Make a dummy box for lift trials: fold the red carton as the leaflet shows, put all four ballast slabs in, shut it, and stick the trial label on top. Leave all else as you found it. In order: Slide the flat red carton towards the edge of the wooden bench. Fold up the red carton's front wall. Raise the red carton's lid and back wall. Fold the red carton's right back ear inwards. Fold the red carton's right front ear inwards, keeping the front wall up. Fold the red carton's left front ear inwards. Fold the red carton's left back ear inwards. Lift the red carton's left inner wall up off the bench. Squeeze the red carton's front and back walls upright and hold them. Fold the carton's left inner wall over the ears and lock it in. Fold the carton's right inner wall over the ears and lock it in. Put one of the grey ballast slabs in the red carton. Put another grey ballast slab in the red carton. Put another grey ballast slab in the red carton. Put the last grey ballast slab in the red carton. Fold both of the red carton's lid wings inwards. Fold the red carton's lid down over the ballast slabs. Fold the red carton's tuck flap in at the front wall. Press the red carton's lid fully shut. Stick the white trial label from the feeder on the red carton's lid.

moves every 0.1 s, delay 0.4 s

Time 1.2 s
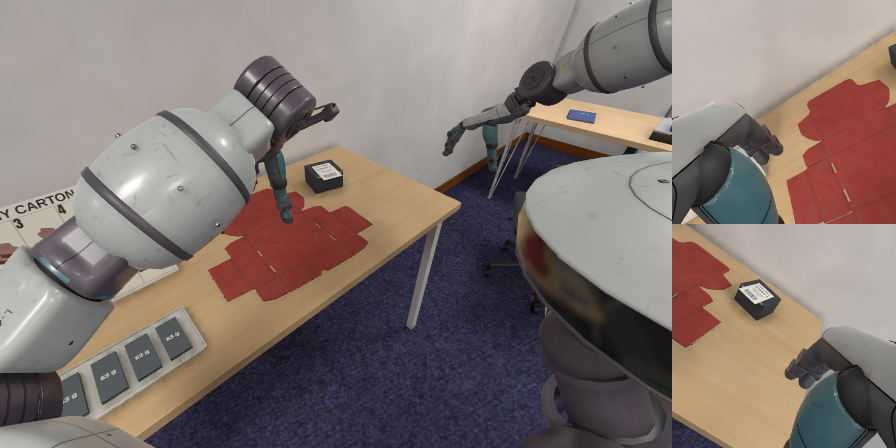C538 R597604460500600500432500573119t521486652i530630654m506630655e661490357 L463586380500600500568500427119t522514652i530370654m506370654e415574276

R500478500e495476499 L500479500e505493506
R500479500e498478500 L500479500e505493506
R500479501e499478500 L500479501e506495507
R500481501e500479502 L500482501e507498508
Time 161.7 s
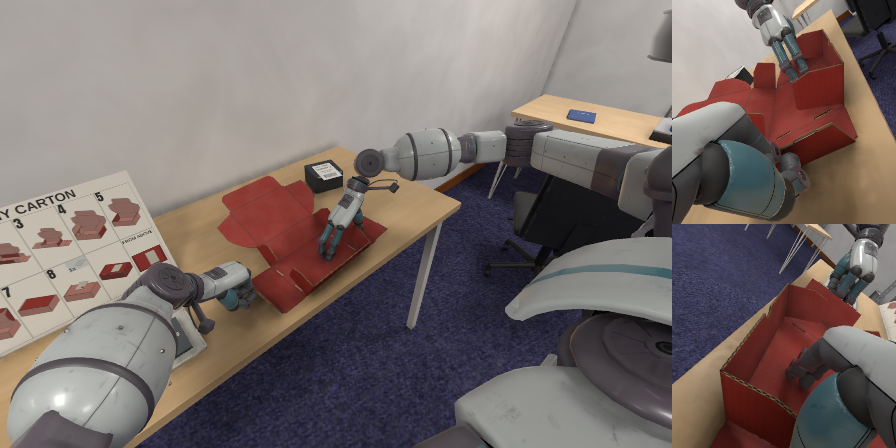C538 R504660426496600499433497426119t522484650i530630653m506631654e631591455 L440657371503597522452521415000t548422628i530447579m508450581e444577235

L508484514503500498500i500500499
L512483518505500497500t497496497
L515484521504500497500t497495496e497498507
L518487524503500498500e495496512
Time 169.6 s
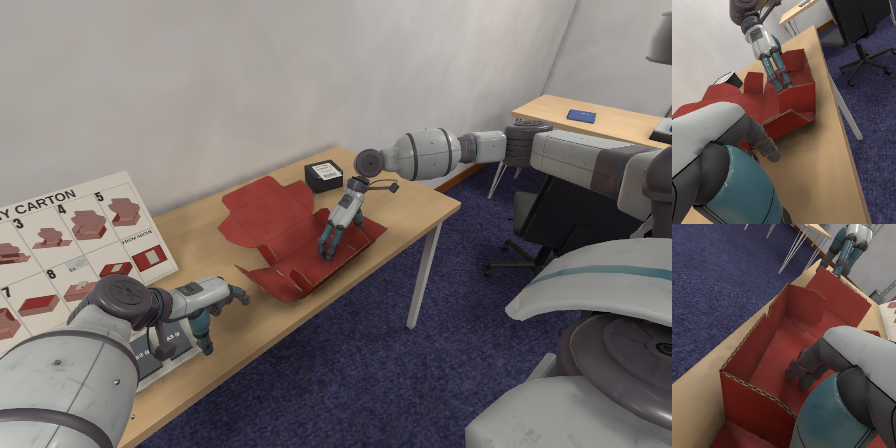C538 R504660426496600499433497426119t522484650i530630653m506631654e631591455 L437648351507599512449514415074t528505654i523375653m508447592e449571221

R499464499e501480504 L498467502t500488501i500515501
R500447499t499498501m501500499e500472505 L500464500t500489500i500512500
R501444497t497496501m501503499e501471505 L501464499t500489500i500511500
R501449498499501499500e500476504 L503466501t500489500i500511500
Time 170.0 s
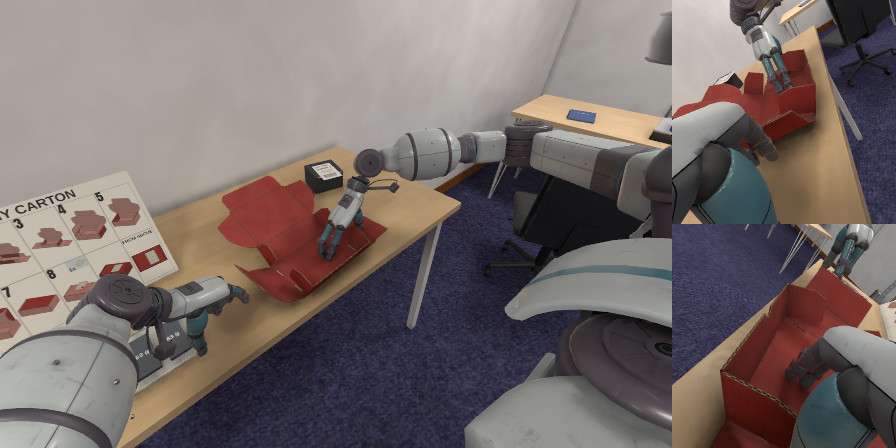C538 R504660426497600499433497426119t522485650i530630653m505631654e631591456 L437648350507599512449514415079t522510652i521375653m508446593e449571221

R502467506495505498500m501502499 L512479517499502500500t500489500i500511500
R504489515490509496500t499500500 L524492536498504501500t500489500i501511500
R506504522486512495500 L532501548497505502500t500490500i501511500e481504541
R507506524485513495500 L533502550497505502500t500490500i501510500
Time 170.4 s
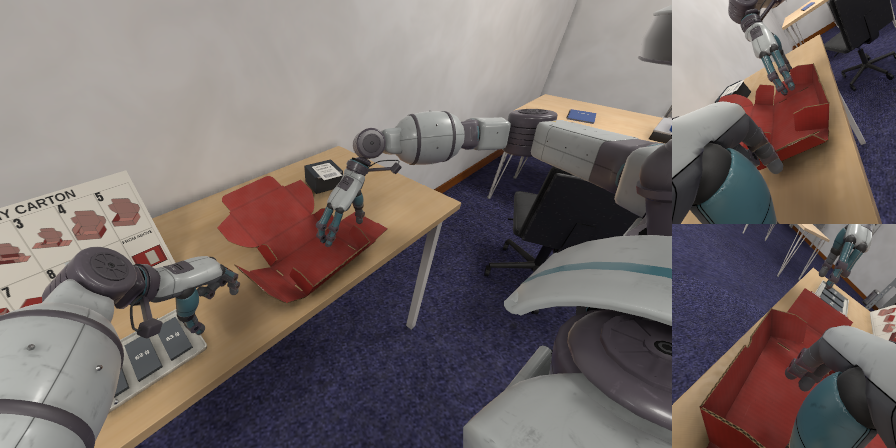C538 R504642426498600499432498427119t524488652i530630653m505628655e632582457 L436632351507599512449514415051t521493653i521396655m508446593e450568219

R508506521486513495500 L534501548497505502500t500490500i500505500
R508505518486512495500 L535501547497505502500t500490500i500504500
R507504519486512495500 L534500547498505502500t501496499i501507499m500500499
R508505520486513495500e511507499 L533501547498505502500t500501500i500501500m500500501e488502553
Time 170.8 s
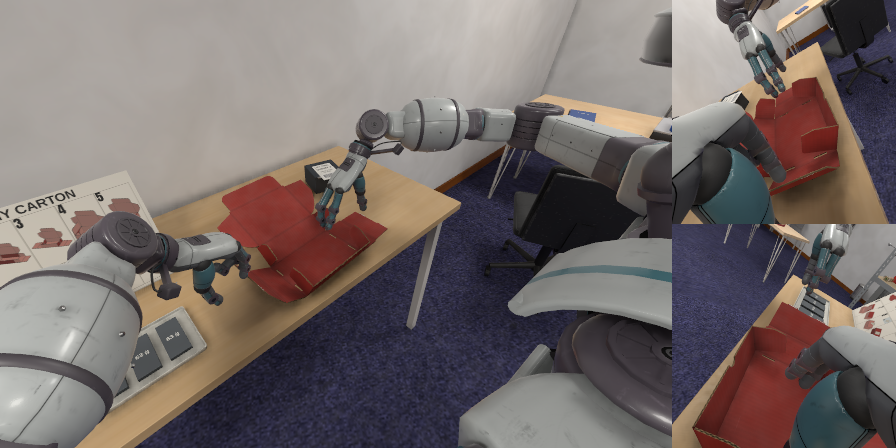C538 R506633430501599488424493435119t522486652i530630653m506630654e635580458 L445627362506599510445512417032t521480653i522410655m508446593e446569228

R508506521487513495500e511506499 L533501548498505502500t500499500i500500501e490500554
R508506520487513495500e511507498 L533501548498505502500t500496500i500503500m500499500e492500556
R508506520486512495500e511509498 L531507544498505502500t501486497i502514496m500500497e496504554
R508505519486512496500e511508498 L527515539498504502500t500498500i500499499m500499500e499506548
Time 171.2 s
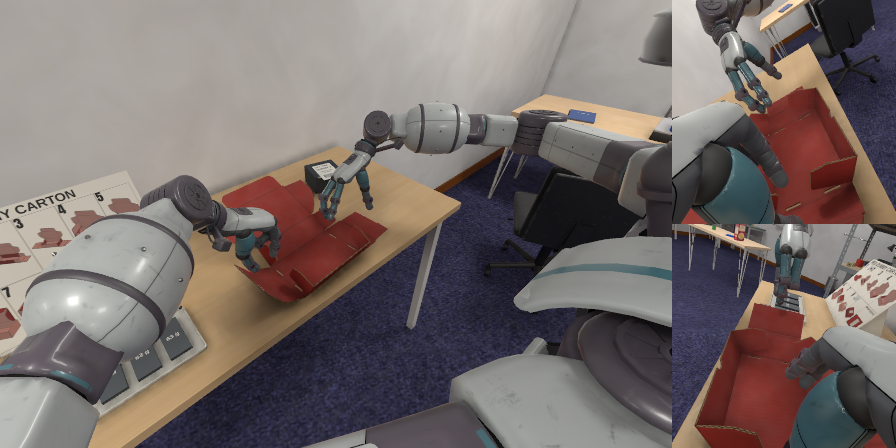C538 R509635437504594467414487451119t522486652i530630653m506630654e639585457 L459627381504600505439506421017t521469653i523417655m508446592e440572248

R508506519486512496500 L518529525m500500501e501512532
R508504519487513495500 L508540511500501500500e502516515
R508505519487513495500 L501547501i499497501e502519503
R508505518487513495500 L499547499e502519501
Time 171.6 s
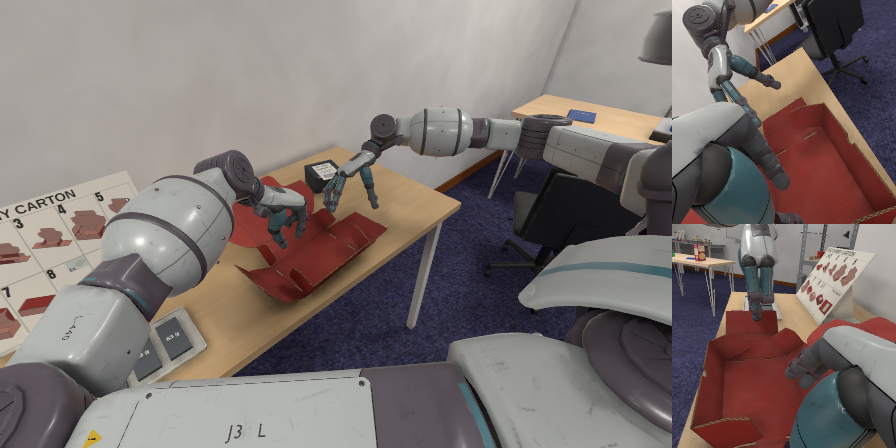C538 R512636445503586449405486471119t522486652i530630653m506630654e643587457 L472628400501600501433502426011t522466653i523422654m508445592e437572271

R509506519486513495500 L500545499e502517500
R509506519486512495500 L500542500
R510506519486512495500 L500533500
R509505518487513496500 L500524500
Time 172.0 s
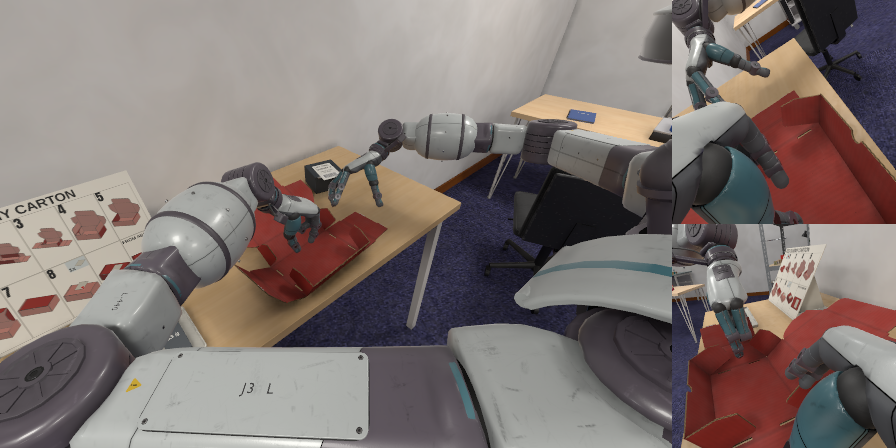C538 R515637452498575433401488491119t522486652i530630653m506630654e648590456 L477642407500600499431500427015t522466653i523417654m508445593e438578280

R509505518487513496500 L500517500
R509506518487512495500 L499523499t499500500
R504505514491508496500 L499524499
R500505507
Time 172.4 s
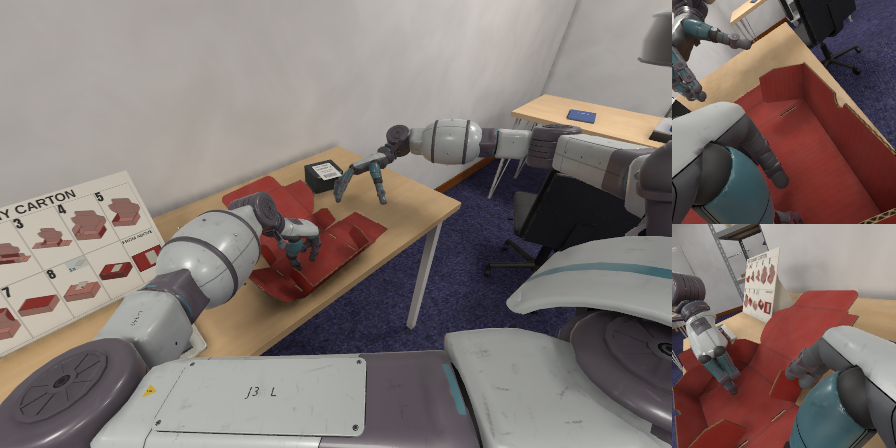C538 R519639459490560421401495510119t522486652i530630653m506630654e652594455 L477659406501600500431500427015t521467653i523417655m508445593e438584281

R497503502499501500500 Li500498501
Lt499498500i500500501
Lt500494499i501504499m500500497
Lt500490498i501508498m500501496
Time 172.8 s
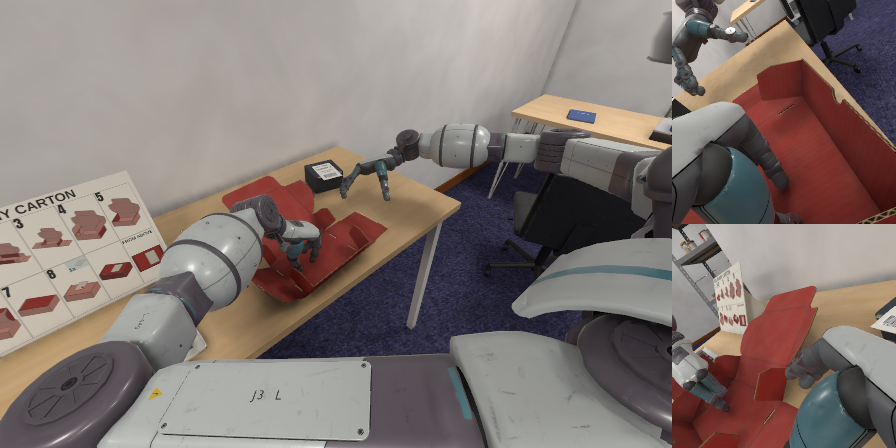C538 R522639465479548415403504526119t522486652i530630653m506630654e657596453 L477659407500600501432500427016t522468653i523418654m508445593e439585282

hold
R497502502 Lt500488498i501509498m500500496
R497501502 Lt501484497i502513497m500500496
Lt501483497i502514497m500500496
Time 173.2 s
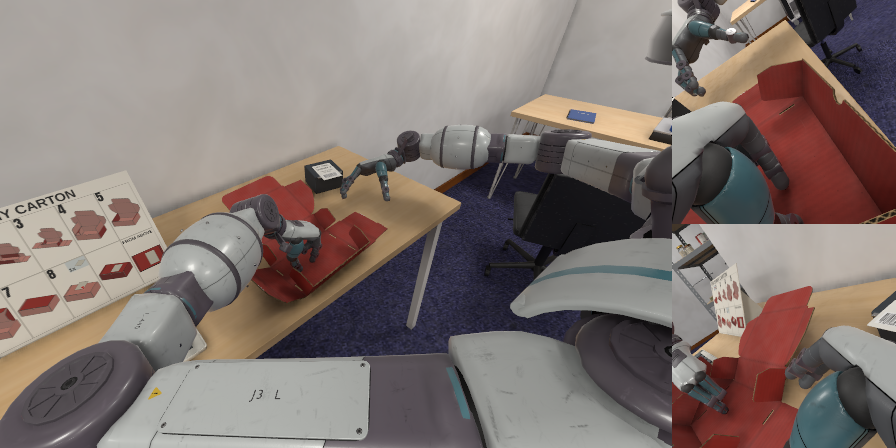C538 R522640465478547414404504526119t522486652i530630653m506630654e657596453 L477659407500600501432500427016t522469653i523418654m508445592e439585282

Lt501486497i501508498m500500496
Lt499504502i498487503m500500507
hold
Rt500499500i500501500m500501500 Lt499506503
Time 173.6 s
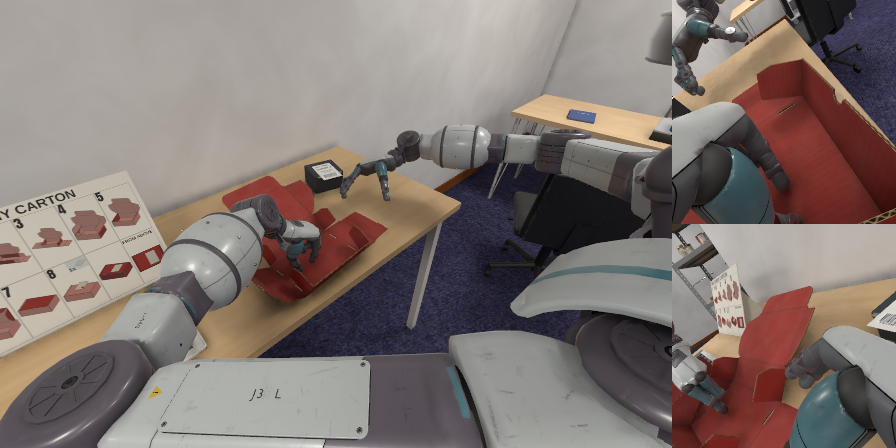C538 R522639465479547415404504526119t522486652i530630653m506630654e657596453 L477659407499600500432499427012t522467652i524423653m508446587e439585282

Rt500492497i500509496m500505498 Lt498505502i498487503
Rt500482490i500520488m500515491 Lt498504502i498487503
Rt502474483i500526481m500519486 Li498487503
Rt501477483i500522480m500526480 Li498486503
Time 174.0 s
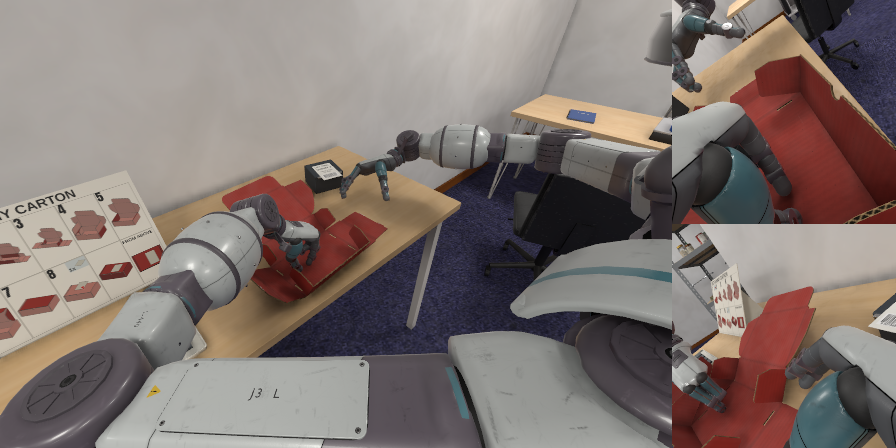C538 R522639464479547415404504526119t522486652i530630653m506630654e657596453 L477659406498600499432498427008t522465652i524426652m509446590e439585282

Rt499485487m500517486 Lt498504501i498485503
Ri500506493m500511490 Lt498505501i498485503
Li497484503
Rt500500498 Lt497505501i497483502
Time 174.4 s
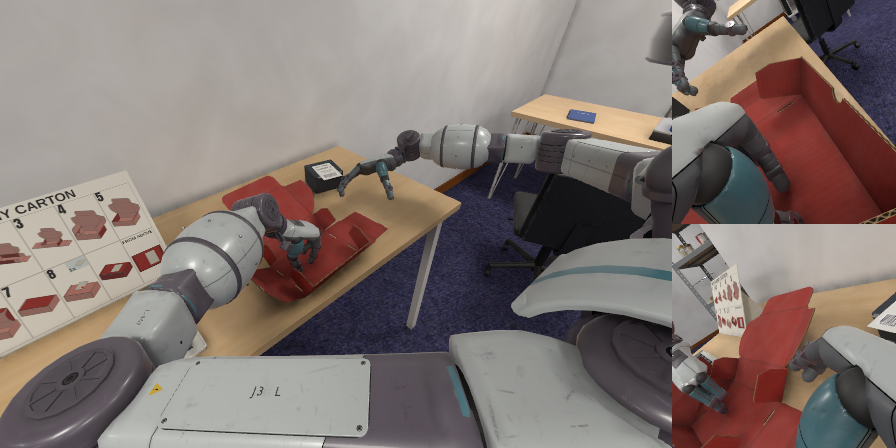C538 R522639465478547415404504526119t522470644i530646644m506642647e657596453 L477659407499600499432498427012t522466653i524422653m509446593e439585282

R496509504t500500499 Lt497506501i497482502
R490527511e483521495 Li497481502
R483542515e471531493 Li497482502
R475541509
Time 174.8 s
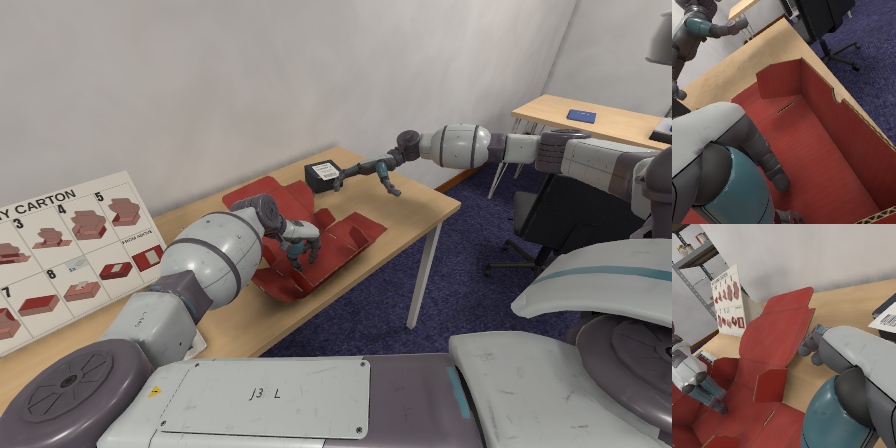C538 R522639464479547415404504526119t521455631i530659630m506660631e657596453 L477659407499600499432499427012t522466653i524422654m509446593e439585282

R469529498 Li497482502
R466516487
R468510480m500500501 Lt497506501
R472507477500501500500e491503498 Li497482502
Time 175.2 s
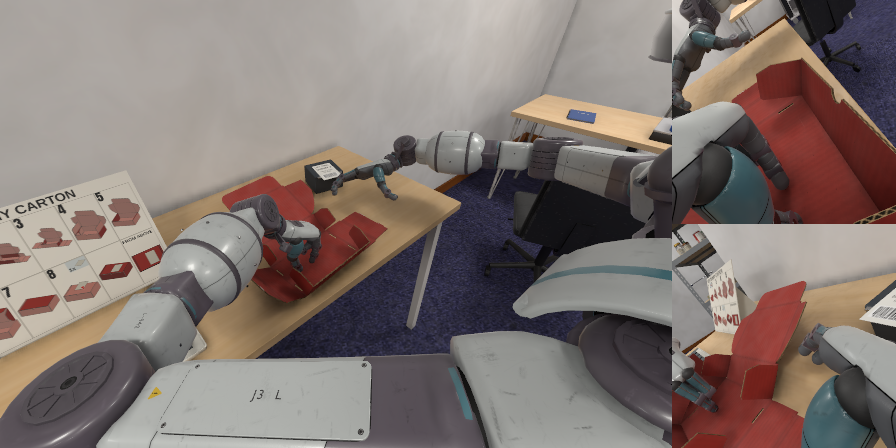C538 R520645467479547415404504526119t521455630i530660630m506661631e651603452 L477659406499600500432500427014t521466653i523419654m509446593e439585282

R475507477500502500500 Li497481502
R477508477500503500500
R480508476 Lt497507501
R488506478500503500500 Li497481502
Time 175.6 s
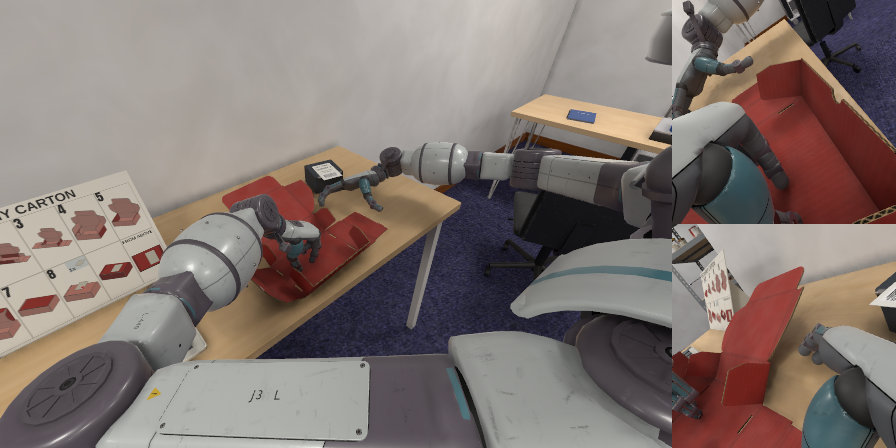C538 R507655463479547414403504526119t521455630i530660630m506661631e641609450 L477659406500600500432500427014t521466653i523418654m509446593e439585282

R497505481500503500500e515500500
R507505484500504501500e522499501
R511504486500504501500 Li497480502
R512504486500504501500 Lt497508501
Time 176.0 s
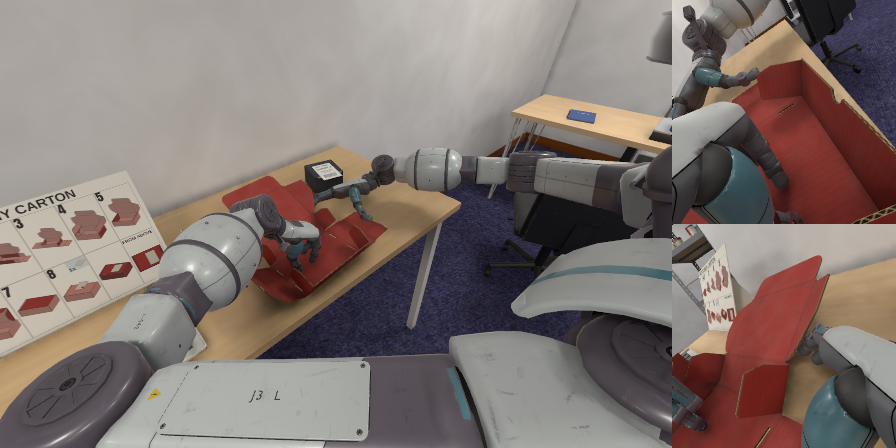C538 R498657452477547415404504528119t521455630i530660630m506661632e638610449 L477659406500600500432500427014t521467653i523418655m509446593e439585281

R511504486500503501500
R512504486500503501500 Lt498508501
R510504486500505501500i501500501
R507505485500508501500
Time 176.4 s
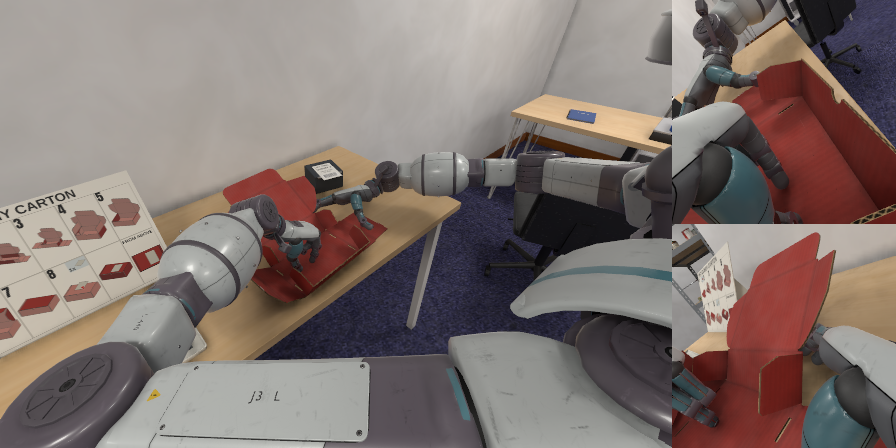C538 R499657445473547416405503533119t521455630i530660630m506661632e646610449 L477659406500600500432500427014t521467653i523417655m509446593e439585281

R502505485500512502500i501498502e522494499
R498506484501516502500e519488502 Li497480501
R495506485501517502500i500497502e511478507
R493503488500515501500 Li497480501
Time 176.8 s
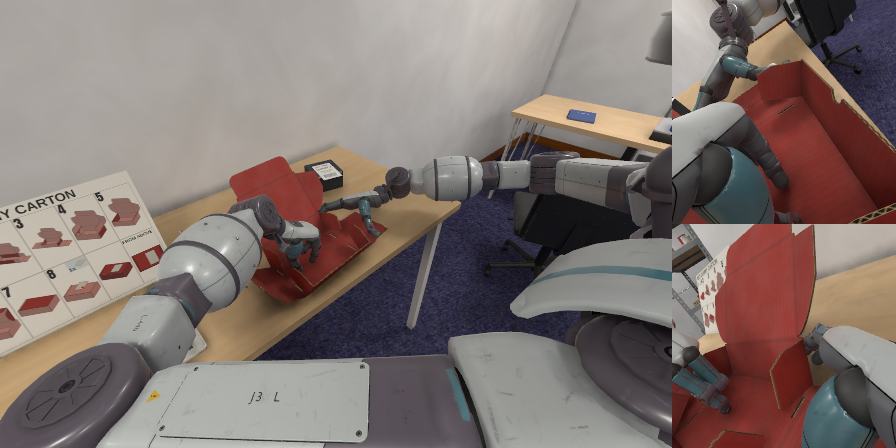C538 R505658438466548419408501539119t521455630i530661629m506661632e656610448 L477659406500600501432501427015t521467653i523417655m509446593e439585281

R491501491498512500500
R490501493498511499500i499497502
R493502496499507498500
Li498484502
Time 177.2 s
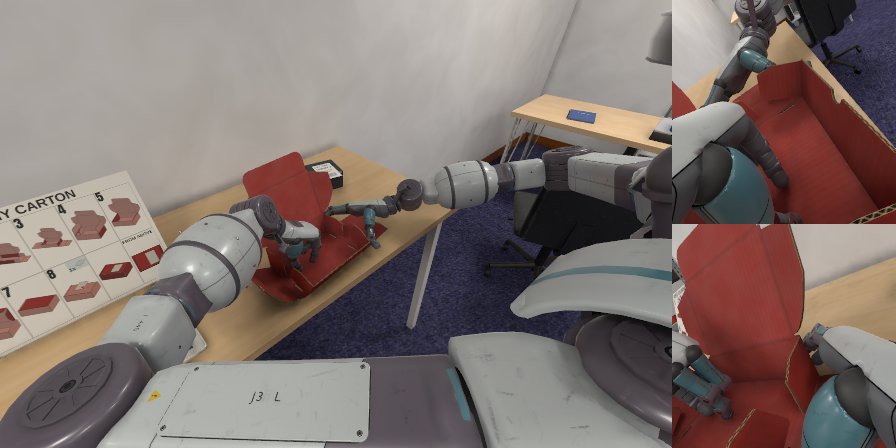C538 R504658431449548428418497557119t521455630i531661630m506661632e663605449 L477659407500600501432501427016t521467653i523415655m509446593e439586281

R495505498500502499500t506500501
Li498485502
Rt507500500
Rt507501501i500499501m500498501
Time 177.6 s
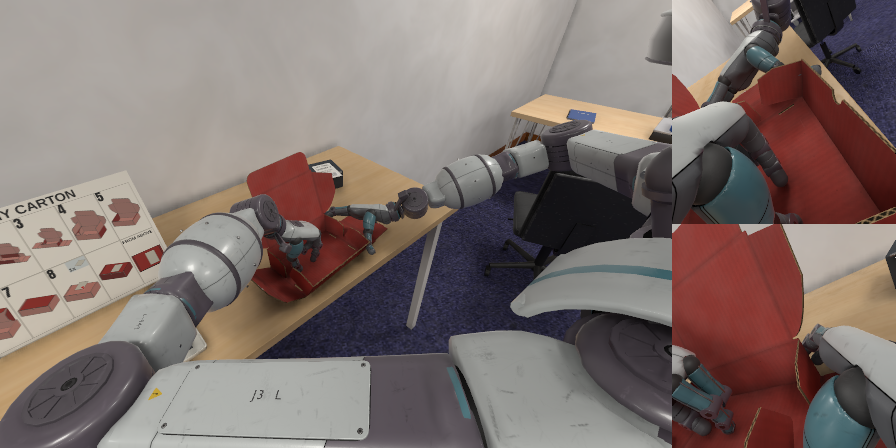C538 R503657429439546436427499568119t517455630i530659631m506661632e660591454 L477659407500600500431500427018t521468653i522414655m509446593e439585281

R495504499t505505503m500495504 Li498486502
R495502499499502498500t504508508i500499500m500491508 Lt497505502
R495501500t503511511i500499500m500489510
R494501501498503498500t504512510m500500499
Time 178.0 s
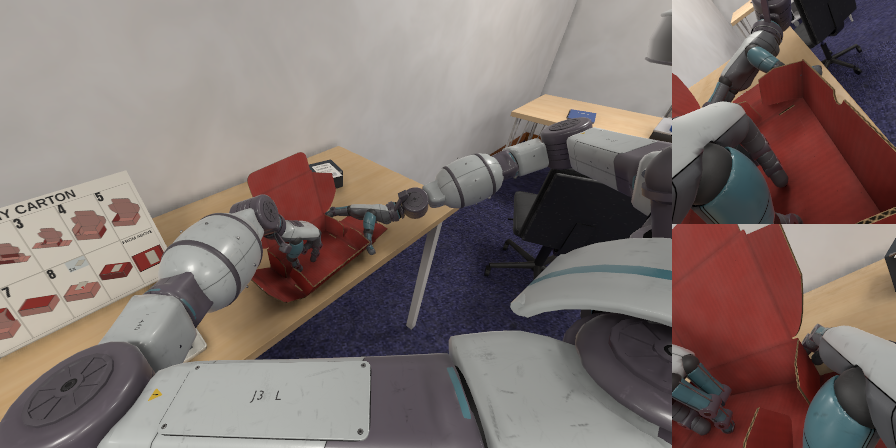C538 R503658429439547436427499568119t517455630i530659631m506661632e660591454 L477659407500600501432501427018t521469653i522415655m509446593e439586281

R495502500t505512509i500501500 Li498487501
R495501500498502498500t505508507m500496502
R495501501t506503501i500498501m500492505 Lt497505501i498488501
R494501501499503498500t506500498i500496502m500493505
